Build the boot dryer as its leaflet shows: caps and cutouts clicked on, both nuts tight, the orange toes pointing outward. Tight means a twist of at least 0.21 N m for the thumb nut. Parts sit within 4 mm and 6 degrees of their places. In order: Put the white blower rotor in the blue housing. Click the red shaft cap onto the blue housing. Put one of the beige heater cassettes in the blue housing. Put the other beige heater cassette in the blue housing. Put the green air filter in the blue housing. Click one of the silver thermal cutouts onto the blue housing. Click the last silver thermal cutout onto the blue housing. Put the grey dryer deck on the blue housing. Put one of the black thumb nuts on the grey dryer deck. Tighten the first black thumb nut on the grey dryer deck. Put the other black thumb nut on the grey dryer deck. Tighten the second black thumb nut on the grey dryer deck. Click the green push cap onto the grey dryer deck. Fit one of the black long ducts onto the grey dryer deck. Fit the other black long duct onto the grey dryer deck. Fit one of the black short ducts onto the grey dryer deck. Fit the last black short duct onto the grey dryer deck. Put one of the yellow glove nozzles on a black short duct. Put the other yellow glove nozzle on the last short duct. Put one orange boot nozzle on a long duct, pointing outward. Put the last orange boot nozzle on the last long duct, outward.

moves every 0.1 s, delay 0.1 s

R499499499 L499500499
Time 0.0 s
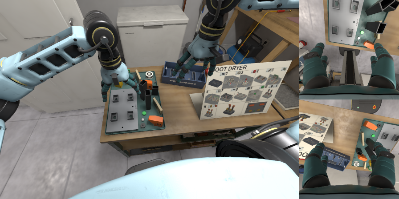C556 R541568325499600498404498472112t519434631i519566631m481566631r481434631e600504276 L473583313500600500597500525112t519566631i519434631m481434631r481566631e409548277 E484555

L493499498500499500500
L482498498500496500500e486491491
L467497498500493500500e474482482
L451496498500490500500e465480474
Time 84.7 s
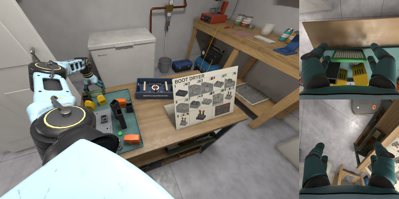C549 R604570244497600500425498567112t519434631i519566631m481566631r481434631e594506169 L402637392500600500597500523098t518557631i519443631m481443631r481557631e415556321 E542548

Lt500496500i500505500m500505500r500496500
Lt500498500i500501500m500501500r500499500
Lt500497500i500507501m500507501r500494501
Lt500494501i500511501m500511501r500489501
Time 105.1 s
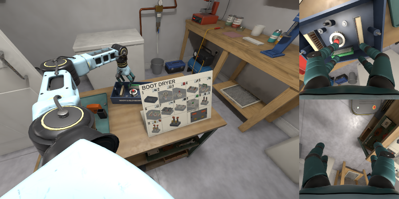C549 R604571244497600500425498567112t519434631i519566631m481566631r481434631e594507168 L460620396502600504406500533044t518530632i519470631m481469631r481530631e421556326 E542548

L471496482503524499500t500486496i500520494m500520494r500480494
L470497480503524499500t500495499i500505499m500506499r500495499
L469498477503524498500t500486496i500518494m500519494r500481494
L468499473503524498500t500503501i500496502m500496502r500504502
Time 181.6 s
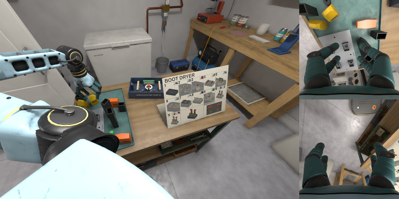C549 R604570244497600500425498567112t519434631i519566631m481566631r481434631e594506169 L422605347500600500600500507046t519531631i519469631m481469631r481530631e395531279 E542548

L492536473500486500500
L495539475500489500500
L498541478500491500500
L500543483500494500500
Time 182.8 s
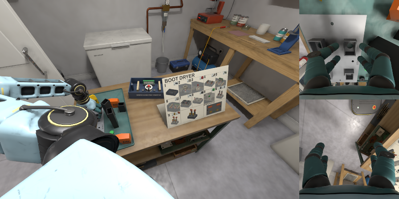C549 R604570244497600500425498567112t519434631i519566631m481566631r481434631e594506169 L419633335500600500596500528046t519531631i519469631m481469631r481530631e395533279 E542548

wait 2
L501502499
L501505499
L502509500
L502511501
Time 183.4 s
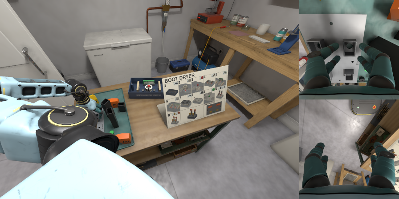C549 R604570244497600500425498567112t519434631i519566631m481566631r481434631e594506169 L420634335500600500596500528046t519531631i519469631m481469631r481530631e395534280 E542548

L501513501
L501513501
L500512500
L500509499
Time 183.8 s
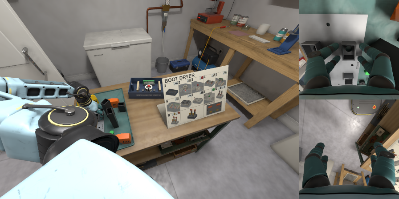C549 R604570244497600500425498567112t519434631i519566631m481566631r481434631e594506169 L420638335500600500596500528046t519531631i519469631m481469631r481530631e395535282 E542548

hold
hold
hold
hold
L500501499
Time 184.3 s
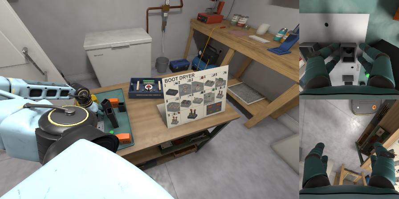C549 R604570244497600500425498567112t519434631i519566631m481566631r481434631e594506169 L420640335500600500596500528046t519531631i519469631m481469631r481530631e395536284 E542548

L500502499
L500503499
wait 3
Lt500495500i500505500m500505500r500496500
hold
hold
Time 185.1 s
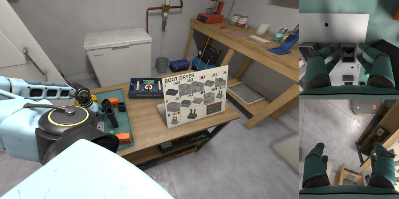C549 R604570244497600500425498567112t519434631i519566631m481566631r481434631e594506169 L420640336500600500596500528043t519530631i519471631m481469631r481529631e395536285 E542548

Lt500495500i500505500m500505500r500496500
Lm500505500r500496500
Lt499500500i500501500m500501500r500499500
L500502500500499499500t500498499i500505499m500506499r500495499
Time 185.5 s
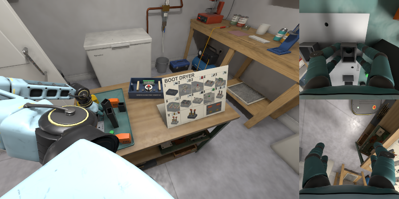C548 R604570244497600500425498567112t519434631i519566631m481566631r481434631e594506169 L420640336500600500596500528034t519525631i519475631m481471631r481525631e395536285 E542548

Lt500495498i500510497m500511497r500491498
L500502500t500494498i500511497m500512497r500490497
Lt500493499i500512497m500511498r500490498
Lm500508499
Lt500487496i500522492m500519494r500480493
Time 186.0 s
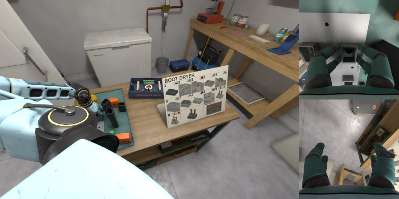C549 R604570244497600500425498567112t519434631i519566631m481566631r481434631e594506169 L420640336500600500596500529030t519523630i519476630m481476630r481523630e395536284 E542548

Lt500477491i500536483m500533485r500466484
Lt500473487i500542476m500540478r500460477
Li500542476m500540478
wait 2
L500499499
L500497499
L500495499
L500493499
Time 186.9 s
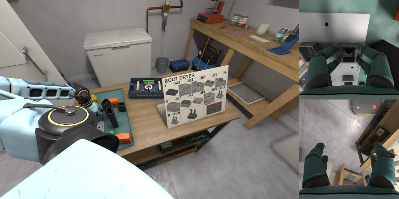C549 R604570244497600500425498567112t519434631i519566631m481566631r481434631e595506169 L420640335500600499596500529028t519521630i519477630m481477630r481521630e395536284 E542548

L500491499e499500493
L500491499
hold
hold
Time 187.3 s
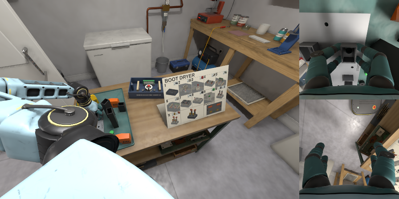C549 R604570244497600500425498567112t519434631i519566631m481566631r481434631e595506169 L420638335501600500596499529028t519521629i519477630m481477630r481521630e395535282 E542548

L500497498
L500497498499500501500
hold
hold
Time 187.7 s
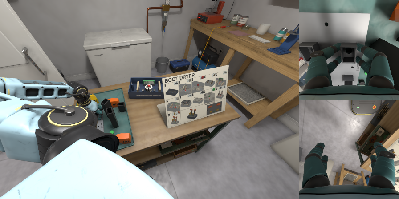C549 R604570244498600500425498567112t519434631i519566631m481566631r481434631e595506169 L420637335501600500596499529028t519521629i519477630m481477630r481521630e395535281 E542548

L500491499
L500483499499500500500
L499470498
L499461498
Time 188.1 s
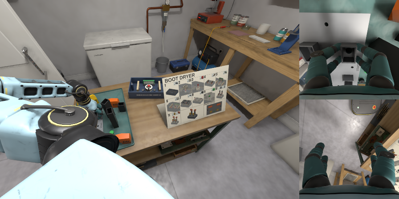C549 R604570244498600500425498567112t519434631i519566631m481566631r481434631e595506169 L420634335500600500596500529028t519521629i519477630m481477630r481521630e395534280 E542548

L498455497e501489475
L498453497e501490475
L498452498
L497451498
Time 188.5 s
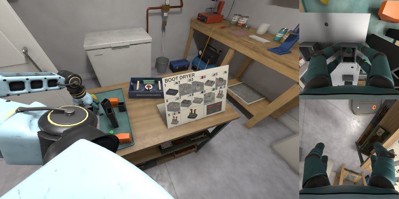C549 R604570244498600500425498567112t519434631i519566631m481566631r481434631e594506169 L419621335500600500596500529028t519521629i519477630m481477630r481521630e395530273 E542548

L497451498
L498451499
L499453504499502500500
L502457509499505500500
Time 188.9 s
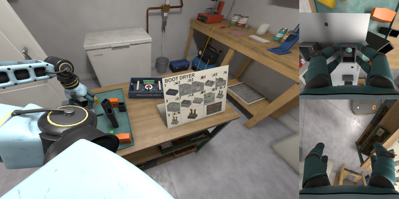C549 R604570244498600500425498567112t519434631i519566631m481566631r481434631e595506169 L419606335500600500596500529028t519521629i519477630m481477630r481521630e396527267 E542548

L508465518499509500500e499502514
L514473525498513500500
L522483530499517500500
L527490532499519500500
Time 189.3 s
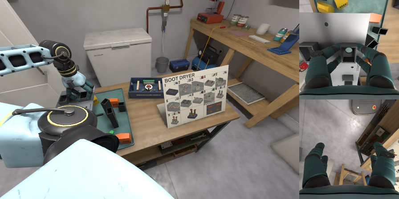C549 R604570244498600500425498567112t519434631i519566631m481566631r481434631e595506169 L421595340500600499598500520028t519521629i519477630m481477630r481521630e396527269 E542548

L531495531500520500500
L532497530500521500500
L533499529500521500500
L533500529500521500500
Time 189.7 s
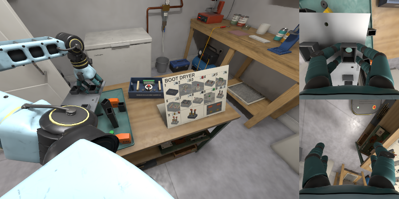C549 R604570244498600500425498567112t519434631i519566631m481566631r481434631e594506169 L430594350500600499600500498028t519521629i519477630m481477630r481521630e397529281 E542548

L533500530500520500500
L533499531500520500500
L534499529500520500500t500475489i500542475m500540477r500461476
L534499526500521501500
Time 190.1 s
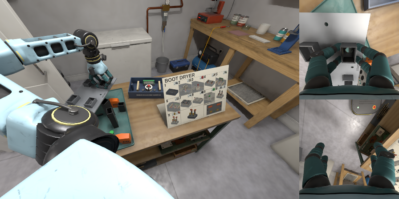C549 R604570244498600500425498567112t519434631i519566631m481566631r481434631e594506169 L440594360500600498597499475028t519521629i519477630m481477630r481521630e399533295 E542548

L535499522501521500500
L535499520501521501500
L536499519501520500500
L535499519500520500500
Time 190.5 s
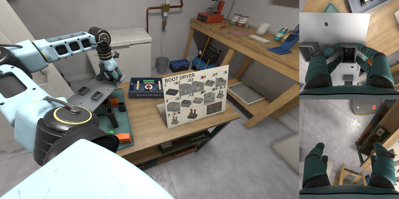C549 R604570244498600500425498567112t519434631i519566631m481566631r481434631e594506168 L451594368500600499589500454028t519521629i519477630m481477630r481521630e404539307 E542548

L535500519500521500500
L535500519500521500500
L536501518500521501500
L537501517501521501500
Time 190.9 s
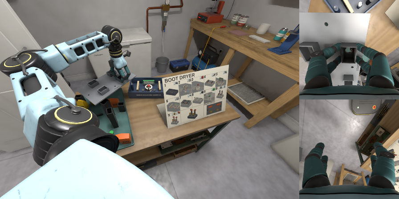C549 R604570244498600500425498567112t519434631i519566631m481566631r481434631e594506168 L461595374500600498576499435028t519521629i519477630m481477630r481521630e411547317 E542548

L537501516501521501500e533524526
L537500517501521500500
L537499517501520500500
L537500518501520501500
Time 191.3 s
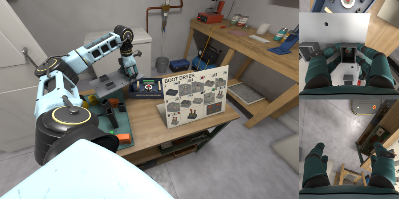C549 R604571244498600500425498566112t519434631i519566631m481566631r481434631e594507168 L473596380500600498560499420028t519521629i519477630m481477630r481521630e421556325 E542548

L539503517501520501500
L541506517501520501500
L542510516501519501500
L542512515501519501500
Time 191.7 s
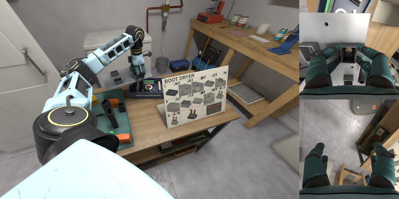C549 R604571244498600500425498567112t519434631i519566631m481566631r481434631e594506168 L485598387500600498541498409028t519521629i519477630m481477630r481521630e433562332 E542548

L542513515502519501500
L542512514502519501500
L543512514502519501500
L542513514502519501500
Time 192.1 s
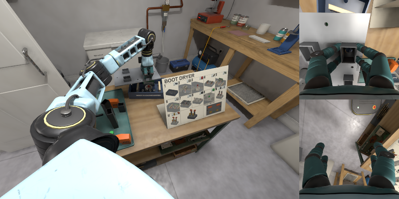C549 R604571244498600500425498567112t519434631i519566631m481566631r481434631e594506168 L498603392499600498521498402028t519521629i519477630m481477630r481521630e447564336 E542548

L540515513502518501500
L536518513502516501500
L528525510502512501500
L520532508
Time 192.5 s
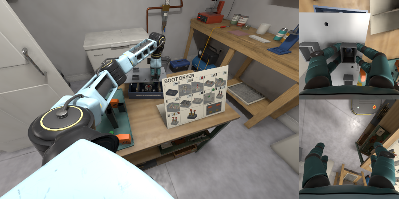C549 R604571244498600500425498567112t519434631i519566631m481566631r481434631e594506168 L510608396498600499503499400028t519521629i519477630m481477630r481521630e462563337 E542548

L512531504
L506526501
L502515500
L500507499
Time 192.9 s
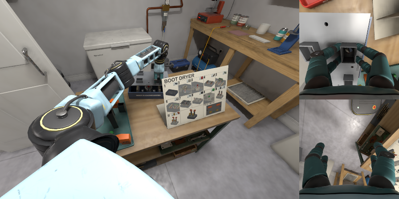C549 R604571244497600500425498567112t519434631i519566631m481566631r481434631e594506168 L514617398498600499498499400028t519521629i519477630m481477630r481521630e471565336 E542548

hold
hold
hold
L499498499502500501500
hold
